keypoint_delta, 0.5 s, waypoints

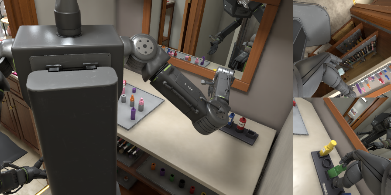R 368 642 993, 3 100 0, 14 0 99, 41, tips 13 13 104, 20 66 105, 5 66 105, -9 33 55, -18 33 49. L -328 806 702, 52 -22 82, -22 -97 -12, 81, tips 13 10 103, 18 -89 104, 3 -90 105, -11 -90 102, -24 -88 86. Base. Camera 1621, 4 56 83, 100 -8 0

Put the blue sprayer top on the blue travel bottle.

R367507551513500501479500501t499500500i500500500m500500500r500501501l500499501 L500500500i500500500 B500500500
